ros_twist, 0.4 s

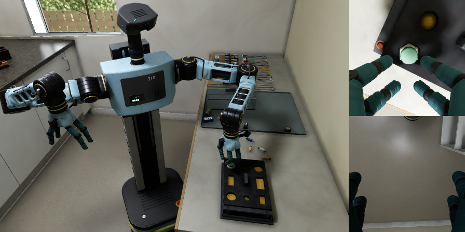R 329 -335 319, 0 0 -100, 57 82 0, 112, tips 19 -66 131, 19 66 131, -19 66 131, -19 -66 131. L 456 249 104, 0 1 -100, 100 -3 0, 34, tips 18 25 131, 19 -26 131, -19 -16 128, -19 17 129. Base. Camera 1100 -206 881, -77 27 -58, 36 93 -5

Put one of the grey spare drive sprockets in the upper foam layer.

right_twist: {linear: {x: -0.001, y: 0.001, z: 0.001}, angular: {x: 0.00, y: 0.00, z: 0.00}}
right_gripper: {position: 0.112}
right_thumb: {thumb_x: 0.000, thumb_y: 0.000, thumb_z: 0.000}
right_index: {index_x: 0.000, index_y: 0.000, index_z: 0.000}
right_middle: {middle_x: 0.000, middle_y: 0.000, middle_z: 0.000}
right_ring: {ring_x: 0.000, ring_y: 0.000, ring_z: 0.000}
left_twist: {linear: {x: -0.058, y: 0.191, z: 0.013}, angular: {x: 0.00, y: 0.01, z: 0.14}}
left_gripper: {position: 0.033}
left_thumb: {thumb_x: 0.000, thumb_y: 0.000, thumb_z: 0.000}
left_index: {index_x: 0.000, index_y: 0.000, index_z: 0.000}
left_middle: {middle_x: 0.000, middle_y: -0.007, middle_z: 0.002}
left_ring: {ring_x: 0.000, ring_y: 0.003, ring_z: 0.001}
cmd_vel: {linear: {x: 0.000, y: 0.000}, angular: {z: 0.000}}
